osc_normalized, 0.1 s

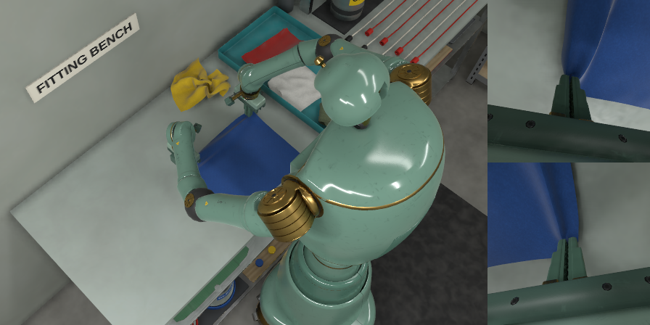R 567 -158 790, 3 0 -100, 100 -1 3, 2. L 565 158 798, 3 0 -100, -100 0 -3, 2. Base. Camera -160 648 2330, 34 -36 -87, -72 -69 1

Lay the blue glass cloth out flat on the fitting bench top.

[0.002, 0.003, 0.002, 0.001, -0.018, -0.004, 0.92, -0.003, -0.005, 0.018, 0.007, -0.017, -0.002, 0.92, 0.000, 0.000, 0.000]
